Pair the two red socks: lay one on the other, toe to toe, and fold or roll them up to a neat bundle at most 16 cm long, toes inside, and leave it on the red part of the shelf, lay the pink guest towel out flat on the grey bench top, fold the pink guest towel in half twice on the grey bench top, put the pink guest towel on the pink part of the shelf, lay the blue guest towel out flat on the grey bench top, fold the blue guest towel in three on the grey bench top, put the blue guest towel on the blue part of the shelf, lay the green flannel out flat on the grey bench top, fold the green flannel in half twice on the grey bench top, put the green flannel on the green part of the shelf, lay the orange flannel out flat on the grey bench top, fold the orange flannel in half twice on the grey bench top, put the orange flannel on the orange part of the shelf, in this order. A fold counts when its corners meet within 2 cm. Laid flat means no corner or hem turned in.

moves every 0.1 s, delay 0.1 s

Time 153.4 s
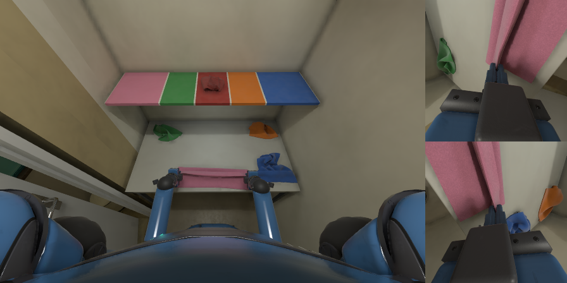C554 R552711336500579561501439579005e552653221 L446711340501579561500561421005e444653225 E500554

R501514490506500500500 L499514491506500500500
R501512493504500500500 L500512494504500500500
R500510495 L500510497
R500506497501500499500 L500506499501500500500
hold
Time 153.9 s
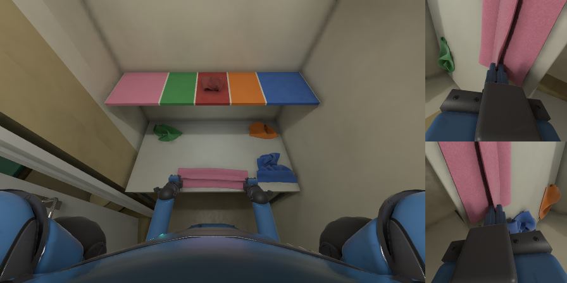C554 R552717332501575566500434575005e552651216 L445717337501575567500567425005e444652221 E500554

R500500500
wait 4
L500500501
hold
hold
hold
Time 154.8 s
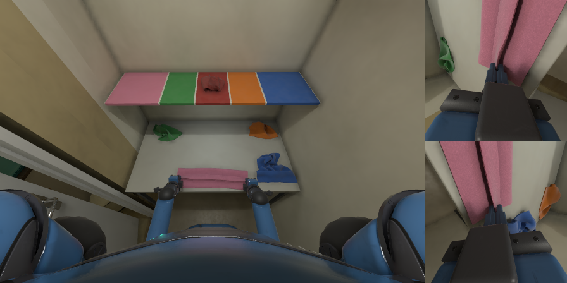C554 R552717332501575566500434575005e552651216 L445717338501575567500567425005e444652221 E500554

R500501498 L500501498
R500501497500500500515 L500501495500500500514
R500500498500500500505 L500501496500500500505
hold
hold
R499500500
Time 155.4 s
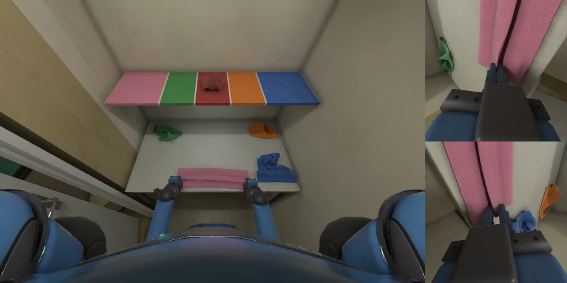C554 R552717331501575566500434575016e552651216 L445718336501575567500567425010e444652220 E500554

hold
hold
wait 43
R500500500500500500508 L500500500500500500508
R500499500 L500499500
R500498501500500500517 L500498501500500500517
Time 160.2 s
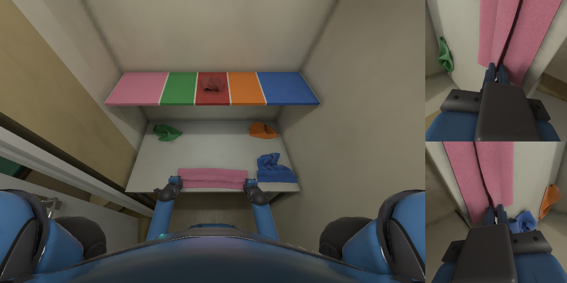C554 R552717331501575566500434575010e552651216 L445718336501575567500567425010e444652220 E500554

R500497502 L500498502
R501496503500500500526 L500497503500500500526
R501496504 L500496503
R500496505500500500510 L500498502499500500510
R499495506 L500496505
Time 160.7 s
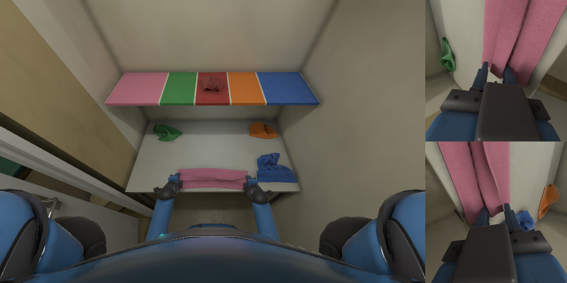C554 R552715333501575567500433575043e552651217 L445715338501574567500567426042e444652221 E500554

R500495506 L500497506
L500497505
R500498502 L500498502
hold
hold
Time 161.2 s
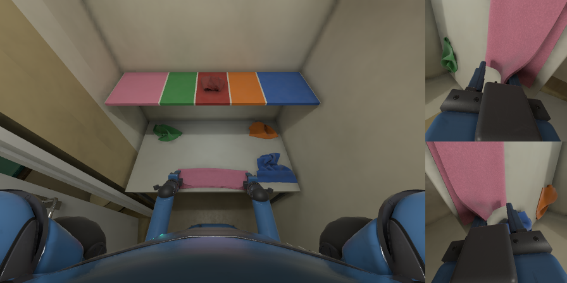C554 R552713335501575566500434575045e552652218 L446714340501575566500566425045e444653222 E500554

hold
hold
R500501496 L500500496
R500501492 L499500492
R500500488 L499500488
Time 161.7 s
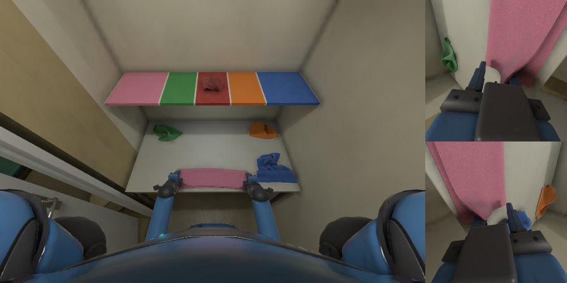C554 R552714334501575566500434575045e552651216 L446714338501575566500566425045e444652221 E500554

R500499484499500500500 L500500486499500500500
R500500483 L500500483
R500500483499500500500 L500500483499500500500
R500500484 L500500483
R500500484499500501500 L500500484499500500500
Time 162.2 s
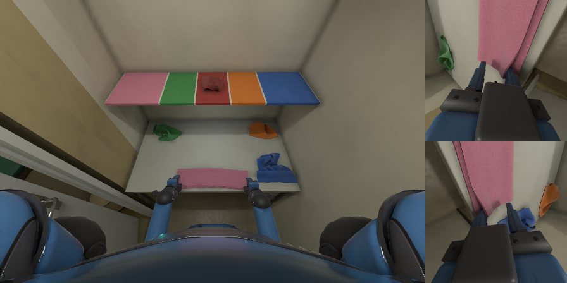C554 R552713325501576565500435576045e552648209 L445714330501576565500565424045e444650213 E500554

R500500485499500501500 L500500485
R500499484498500500500 L500498485498500500500
R500492484493500500500 L500491485494500500500
R500483486489500500500 L500484486489500500500
R500477492488500500500 L500478492488500500500
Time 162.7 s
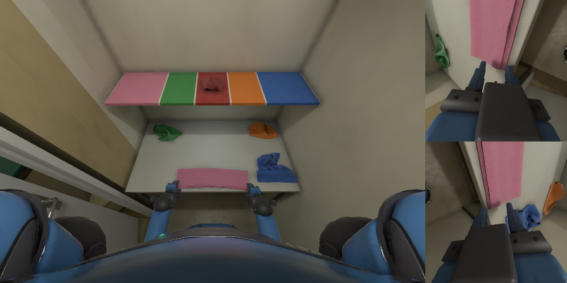C554 R552711317500580559501441580045e552646204 L445711322501580560500560420045e444647209 E500554

R500475499489500500500 L500475499489500500500
R500474508491500500500 L500474507490500500500
R500476513492500500500 L500475512492500500500
R500481515494500500500 L500479514494500500500
R500486513496500500500 L499485513496500500500
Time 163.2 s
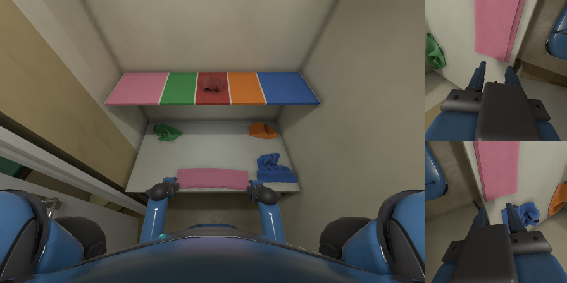C554 R552698319500589545501455589045e552650214 L445698323501589545500545411045e444652218 E500554

R500492508 L499492507
R500497502499500500500 L500497502499500500500
hold
hold
hold
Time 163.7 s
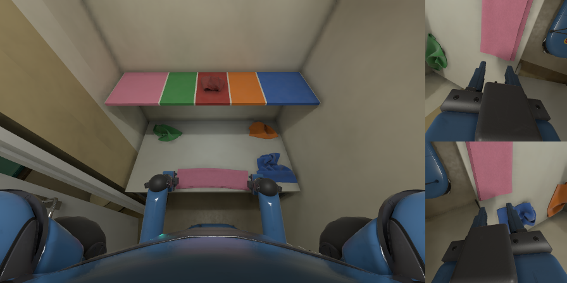C554 R552695321500591542501458591045e552651217 L445695326501591542500542409045e444653222 E500554

R500500501
hold
R500500502
R500500501
hold
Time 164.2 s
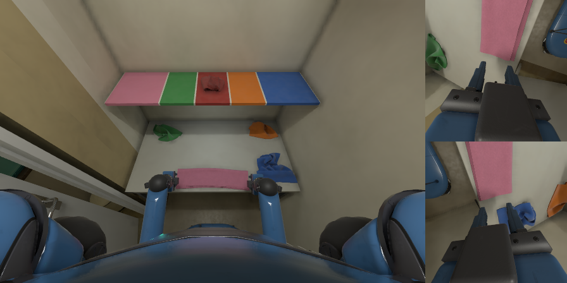C554 R552695322500591542501458591045e552652218 L445695326501591542500542409045e444653222 E500554

hold
hold
R504500502 L503500501499498499500
R508499503 L507500502498495498505
R512498504 L510500503497493497500
R516498505 L513500503496491496503
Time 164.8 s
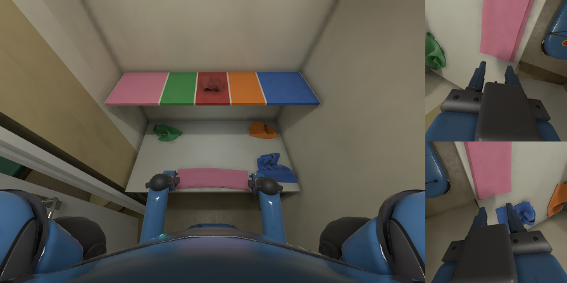C554 R555695323500591542501458591045e550652219 L447695327500592540505540409045e443653225 E500554

R519499506 L517500504496489495500
R520499507 L519500504496489494500
R519498507 L520500504495489494500
R518498506 L521501504495488494503
R518498506 L522501504495488495500
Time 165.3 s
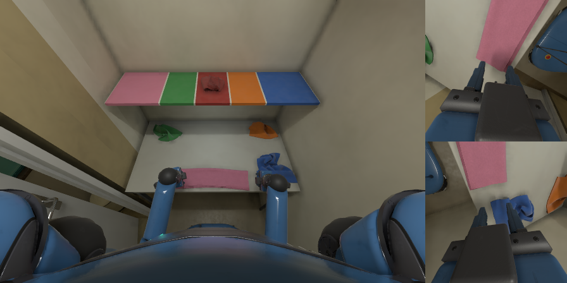C554 R565694326500591542501458591045e547654225 L457695329502594533527531409048e441655233 E500554

R518498506 L523501503495489495504
R517497506 L524501503496489494500
R516497506 L526500503496488494500
R514497506 L527501503495488494500
R513497507 L527501503495489494503
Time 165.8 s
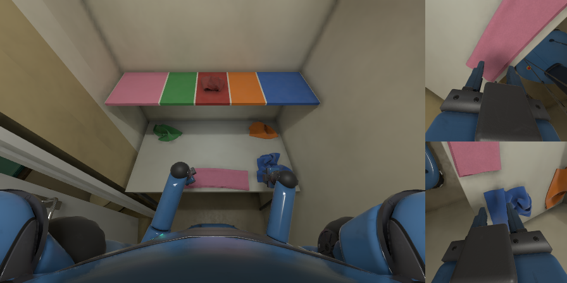C554 R574693329500591542501458591045e546655232 L470696330505597525550520416052e442656242 E500554

R513498506 L527501502495489494500
R513498506 L528500501495488494500
R511497506 L529500501496488495500
R510496506 L531501502496488496500
R510496505 L534501502496488497500
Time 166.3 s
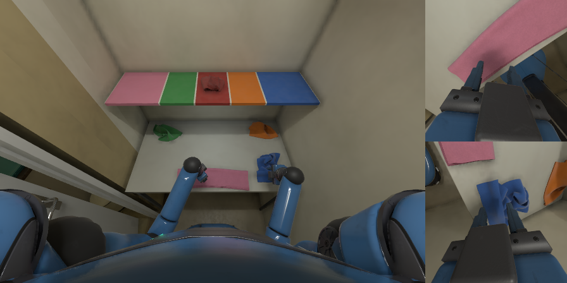C554 R581691333500591542501458591045e548656238 L486697331509598519569507428055e446656251 E500554

R510496506 L538501502496487498504
R510496506 L544503503496487499500
R510496506 L548504504496487500500
R509496507 L551504503496487500500
R508496507 L554503501497487499497
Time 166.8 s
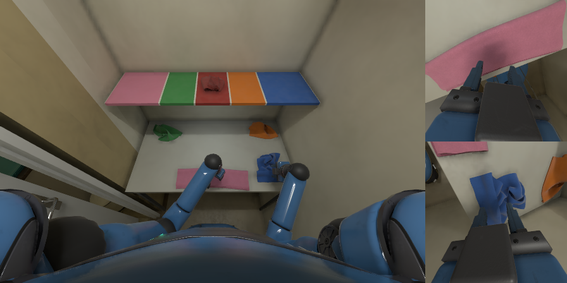C554 R586689336500591542501458591045e550656243 L509699333507599513585501447059e458654264 E500554

R508496506 L554504501497487499500
R507495505 L551506501496487499500
R506495505 L546507500496487499500
R506496505 L541508500497487499500
R505498503 L533508501497487499500
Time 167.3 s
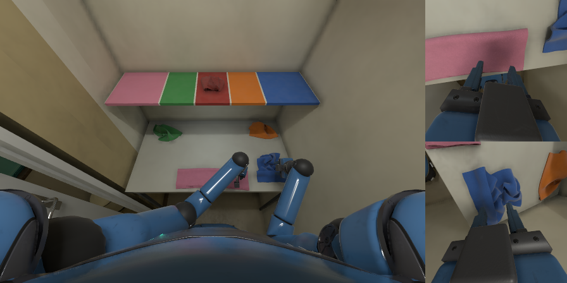C554 R590687339500591542501458591045e553656248 L537702333504600508596498470056e476646276 E500554

R503498502 L525509501496487499500
R501498502 L515511501496489499500
L506513501497491500500
R500499500 L501517501498494502500
L501519501498497502500
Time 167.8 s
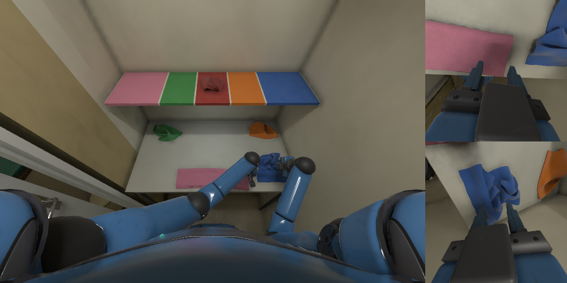C554 R591687340500591542501458591045e553656249 L546709333503600503600497491056e485639281 E500554

L500518500498499502500
L499515500
L499513500
L500511501
L500509501
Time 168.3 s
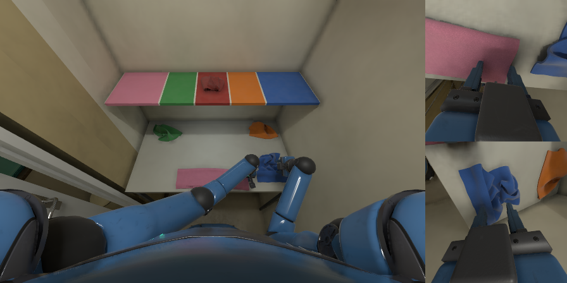C554 R591686340500591542501458591045e553656249 L546718334500600500600500493056e488636284 E500554

L499507500
L500504500
L499504500
hold
hold
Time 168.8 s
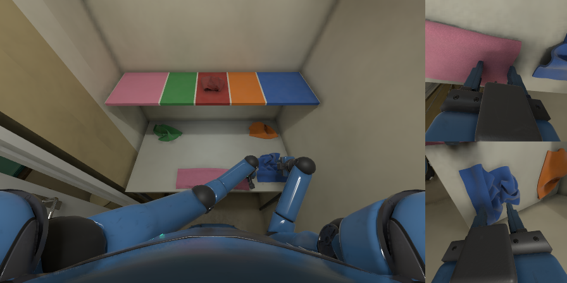C554 R592686341500591542501458591045e554656250 L547720334500600501600500493056e489635285 E500554

L498503500500500500493
L496503500500500500490
L495503499500500500490
L495503499
L494504499
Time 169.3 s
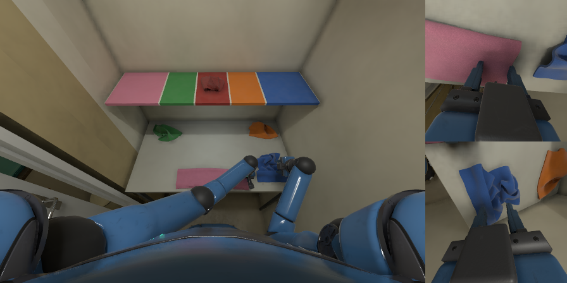C554 R591686340500591542501458591045e553656249 L545720334501600501600499493046e487637284 E500554

L494504499499500500490
L494503499499500501490
L495503500500500500490
L494503500500500500490
L494503500500500500490
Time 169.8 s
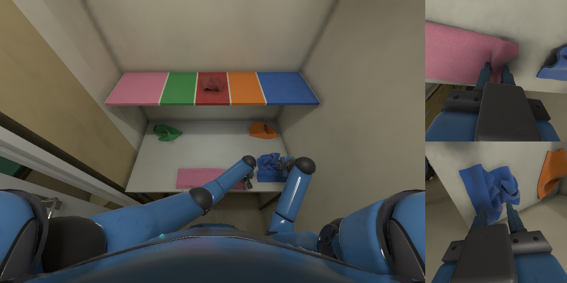C554 R591686340500591542501458591045e553656249 L543720334501600501600499493026e485638284 E500554

L494504499500500501490
L495504499499500501491
L494503499499500500491
L494503499500500500493
L495504499500500501500
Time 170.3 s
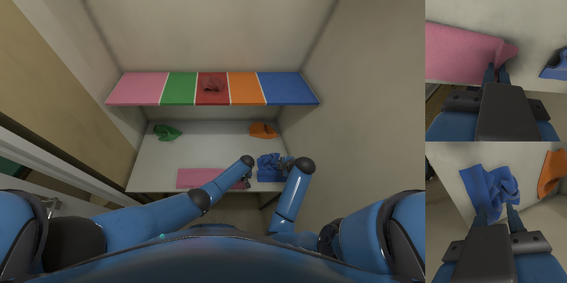C554 R591686340500591542501458591045e553656249 L541719334501600501600499493012e483640283 E500554

L497504499
hold
hold
L496498499500500500504
L494492499
L492485500499500499500
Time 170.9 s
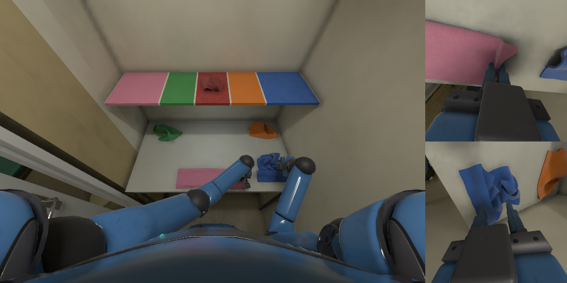C554 R591686340500591542501458591045e553656249 L540718334502600501600498493011e481641281 E500554

L491479500
L489477499500500498504
L487477499500499497500
L485478500500499497500
L483478501500499496500
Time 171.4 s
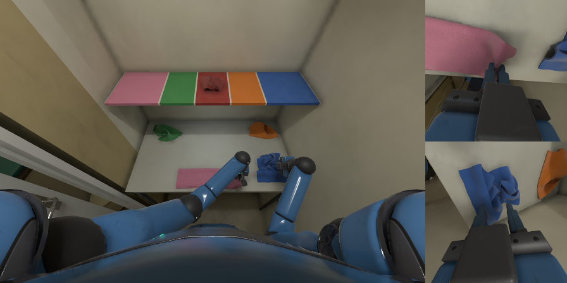C554 R591686340500591542501458591045e553656249 L535707334506600500600494494011e474646277 E500554

L481480501500500496500
L480482501499500496500
L480483500499499495500
L478483500500499495500
L477484501500499495500
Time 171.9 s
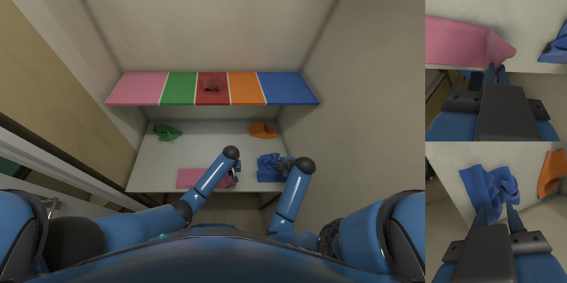C554 R591686340500591542501458591045e553656249 L524696335514599500599486495011e465650273 E500554

L477485501500499495500
L476487500500499494500
L474488500499499494500
L474491501499499494500
L475494502500499494500
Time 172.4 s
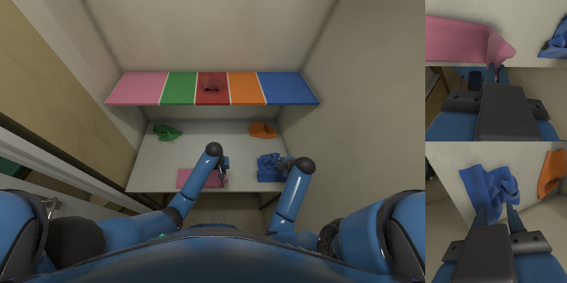C554 R591686340500591542501458591045e553656249 L511689335525597500597475497011e456653268 E500554

L474495502500499494500
L473496502500499494500
L472497502500499493500
L472498502500499493500
L472499501500499494500
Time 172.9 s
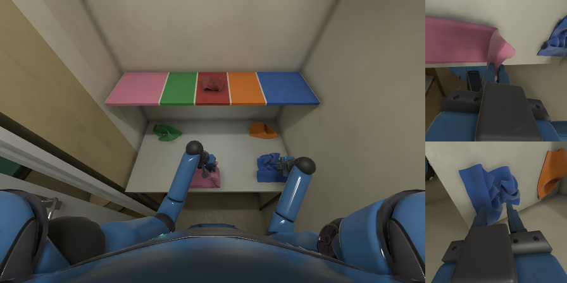C554 R591686340500591542501458591045e553656249 L496687336537593501593463498010e449655263 E500554

L473500501500500494500
L473504500499500494500
L473507501500499494500
L474510501500499494500
L475511501500499494500
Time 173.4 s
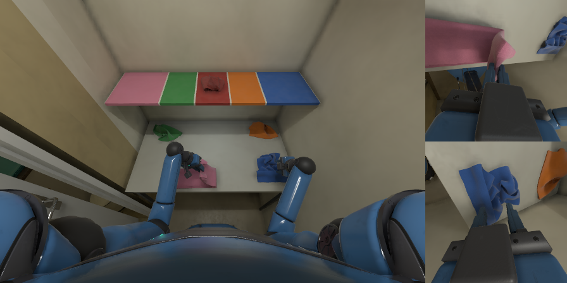C554 R591686340500591542501458591045e553656249 L481689337547588501588453499010e445656259 E500554

L476512501500499494500
L477513501500499495500
L478515502500499495500
L478517502500499495500
L479518501500499495500
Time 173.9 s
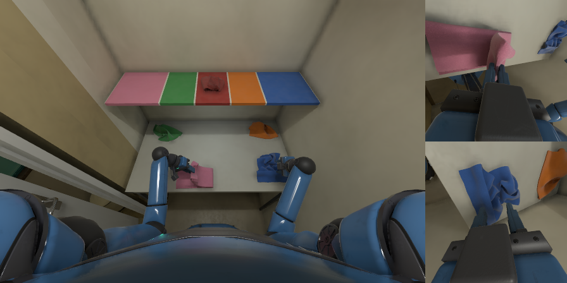C554 R591686340500591542501458591045e553656249 L468696338557582501582443501010e443656258 E500554

L480520501500499496500
L482521501500499497500
L485522501500499497500
L489522500500500497500
L491521500500500498500
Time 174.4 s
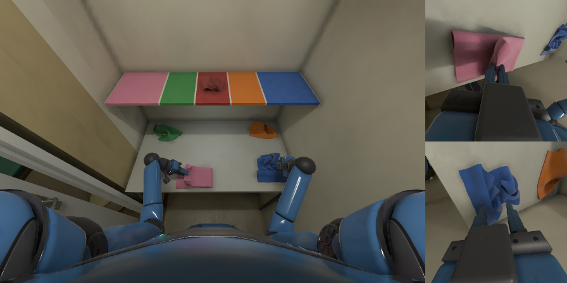C554 R591686340500591542501458591045e553656249 L458708338563578502578437502010e441655260 E500554

L494518501500499499500
L496513500
L498507499500500500500
hold
hold
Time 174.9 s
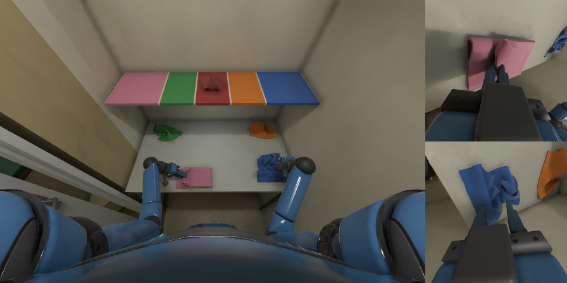C554 R591686340500591542501458591045e553656249 L456715338564576502576436502010e440655262 E500554

hold
L497501499500500500506
L494502498500500500515
L496501498500500500503
L498500499500500500511
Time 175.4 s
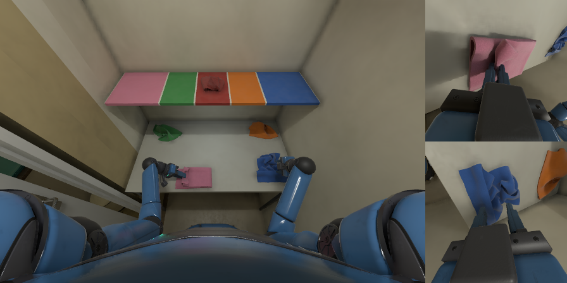C554 R591686340500591542501458591045e553656249 L454715338565576502576435502016e440655262 E500554

hold
L500498500500500500505
L501497500
L502497500500500500508
L503497500
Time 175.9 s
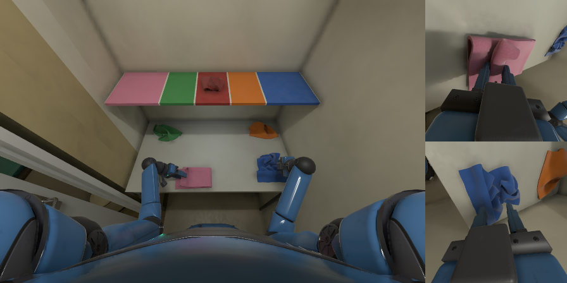C554 R591686340500591542501458591045e553656249 L454714338565576502576435502038e440655261 E500554

L503497500500500500509
L503496500
L504495500500500500508
L506495500
L507495500
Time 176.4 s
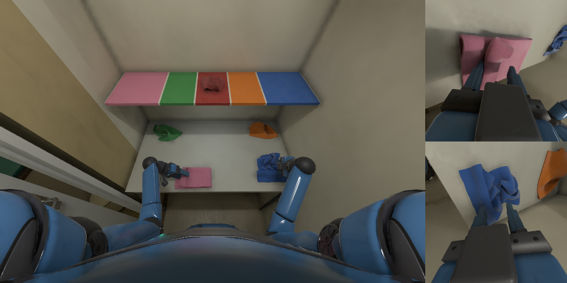C554 R591686340500591542501458591045e553656249 L457712338565576502576435502055e441655260 E500554

L505496500
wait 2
L500500500
hold
L500500500500500501506
L500500500500500503500
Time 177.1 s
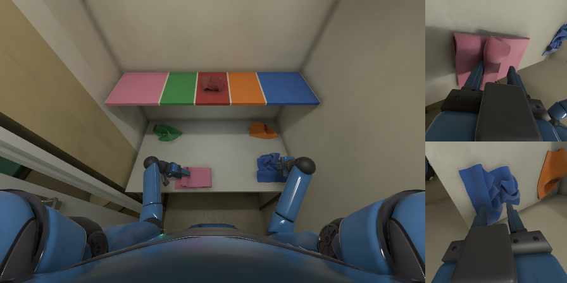C554 R591686340500591542501458591045e554656249 L458711338564576502576435502055e441655260 E500554

L499500500500500505516
L498500500500500508500
L498500499499500510510
L498501499499500512500
L497502500500500513504
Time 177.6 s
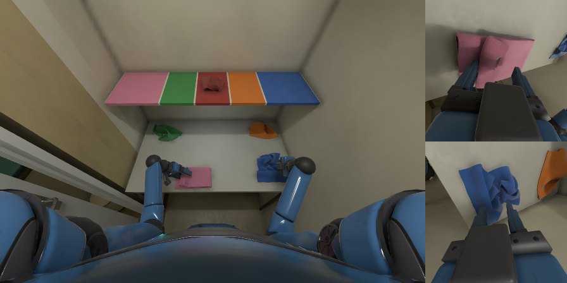C554 R591686340500591542501458591045e553656249 L457712338553585502585447503081e442656258 E500554

L496503500500500514500
L495505500500500514503
L496508500499500513500
L496508500499500513500
L497507500500500512500
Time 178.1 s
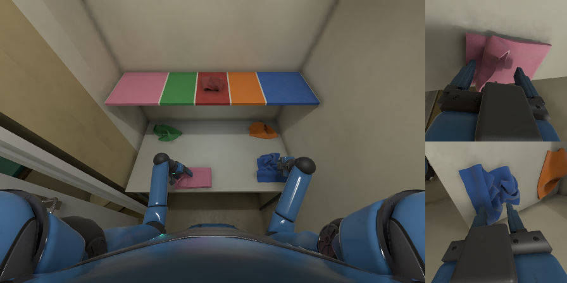C554 R591686340500591542501458591045e553656249 L455715338530595501595470503088e444656258 E500554

L499506500500500509500
L500506500500500507500
L500505500500500506505
L501504499500500504500
L500503500500500502490
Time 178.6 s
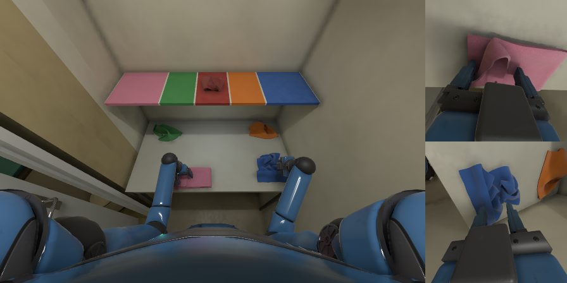C554 R591686340500591542501458591045e553656249 L455718338515599501599485503088e444656257 E500554

L497503499500500499500
L494502499500500497490
L492502499499500496490
L493502499499500495490
L494501499500500492490
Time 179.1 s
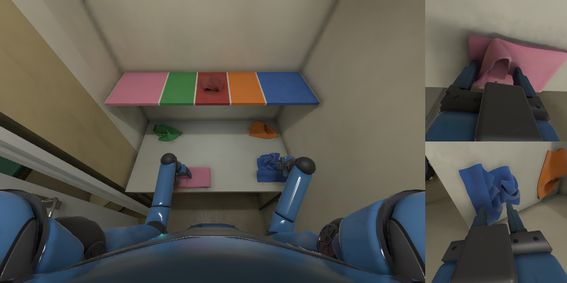C554 R591686341500591542501458591045e553656249 L452718338517599501599483503077e444656258 E500554

L494500499500500490490
L494501499500500490470
L496501500500500489478
L496501500500500489500
L497501499500501489490
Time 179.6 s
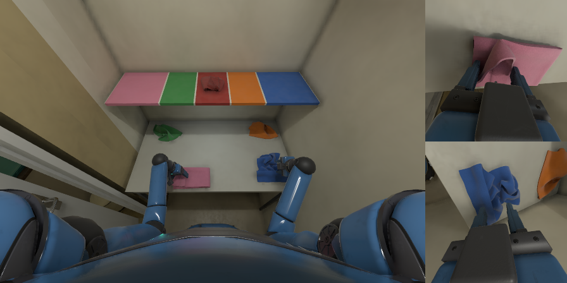C554 R591686341500591542501458591045e553656250 L449717338533594501594467503057e442656259 E500554

L498500499500501489495
L498500500500500489495
R500500500 L498501499500499490500
L497502499500500490490
L498502499500500489490
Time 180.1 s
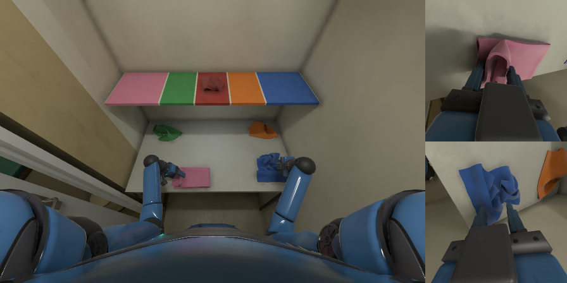C554 R591687341500591542501458591045e553656250 L448716338549587502587451503042e440655261 E500554

L498501500500500490500
L499501500500500494500
L500502500
hold
hold
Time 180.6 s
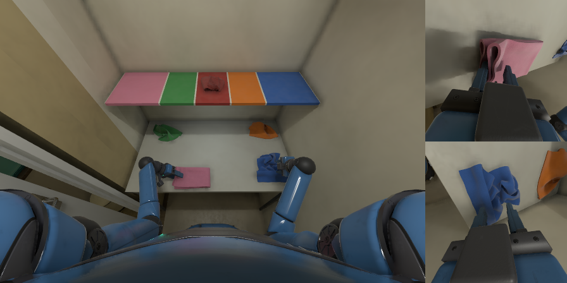C554 R591686340500591542501458591045e553656249 L447716338559581502581441503037e439655263 E500554

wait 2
L500501500501500498494
L498501500501500496487
L497501500500500496500
L497501501500500496480
L497501501500500496500
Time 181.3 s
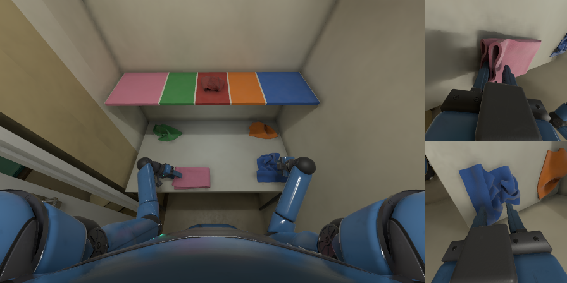C554 R591686340500591542501458591045e553656249 L446716338563578502578437502018e438655263 E500554

L497500500500500496492
L497500499500500496500
L497500500500500496496
L496501500500500496500
L496501500501500497500
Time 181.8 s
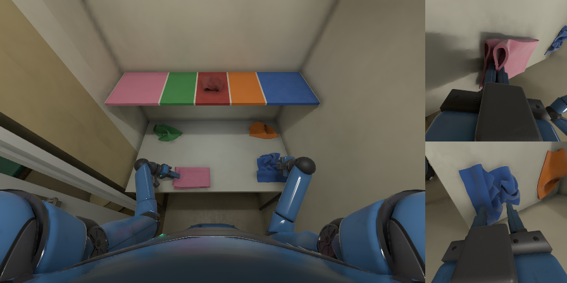C554 R591686340500591542501458591045e553656249 L445716338569573502573431502009e436654266 E500554

L498500500501500498500
L500499500500500499497
L502495500
L504490499500500499500
L506487498500500498500
